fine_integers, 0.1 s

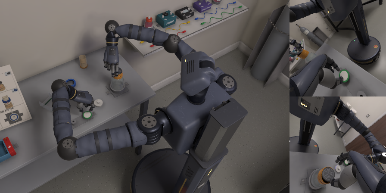R 495 131 974, 0 0 -100, -84 54 0, 51, tips 16 14 125, 23 80 126, 7 80 125, -10 40 66, -22 39 60. L 418 350 862, 0 0 -100, 34 94 0, 9, tips 15 -29 125, 15 -64 125, 7 -43 74, -10 -40 66, -21 -39 60. Base. Camera -382 665 2063, 47 -41 -78, -58 -81 8
49529,13095,97408,15066,-27519,-23,5139,1564,1373,12457,2340,8016,12565,653,8006,12526,-1005,3975,6636,-2167,3873,5964,41783,34951,86207,5371,30943,64,947,1492,-2916,12476,1548,-6405,12505,661,-4320,7374,-971,-3994,6639,-2105,-3882,5980,0,0,0

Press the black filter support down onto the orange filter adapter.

49689,13276,97149,14868,-27674,-45,5108,1544,1349,12457,2339,7970,12566,650,8075,12528,-1009,3984,6634,-2105,3945,5896,41785,34952,86197,5373,30946,72,995,1491,-2930,12474,1532,-6428,12504,657,-4313,7375,-976,-3991,6628,-2081,-3877,5986,8,-2,-1
